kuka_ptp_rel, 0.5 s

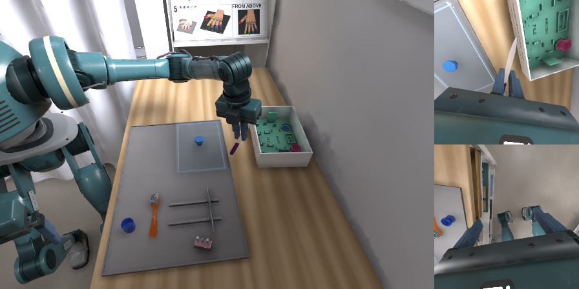R joints 88 5 -78 89 -92 102 -96, 413 54 92, 0 0 -100, 0 -100 0, 110. L joints -21 76 45 96 71 -110 118, 327 600 91, 6 13 -99, 81 57 12, 11. Torso joints 268. Base. Camera 737 307 565, -62 33 -72, 46 89 1

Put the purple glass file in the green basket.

R: PTP_REL {A1 0.01, A2 0.02, A3 0.01, A4 0.05, A5 0.01, A6 0.01, A7 0.03}
L: PTP_REL {A1 3.62, A2 2.04, A3 -1.63, A4 -18.07, A5 -6.54, A6 7.52, A7 7.43}
L: GRIP(0.4)
